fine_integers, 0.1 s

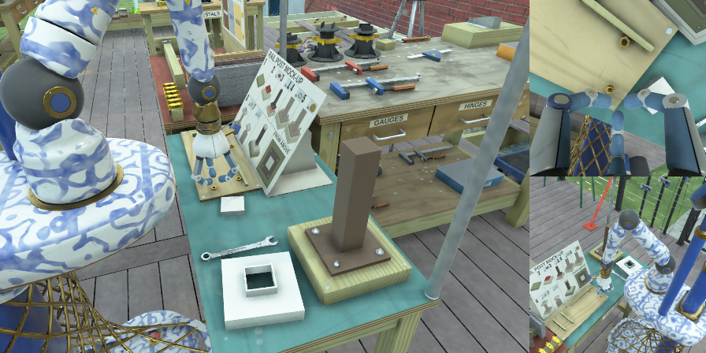R 330 153 808, 0 -1 -100, 3 -100 1, 20, tips 0 -18 133, 15 9 132, -15 9 132. Base. Camera 224 -611 1349, 25 78 -57, 95 -31 -2
32967,15265,80777,31357,546,-74,1984,0,-1838,13260,1528,915,13241,-1520,882,13245,0,0,0

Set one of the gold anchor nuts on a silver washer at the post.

32585,16417,79757,31368,-475,-33,1967,0,-1818,13192,1499,890,13250,-1481,850,13241,0,5,0
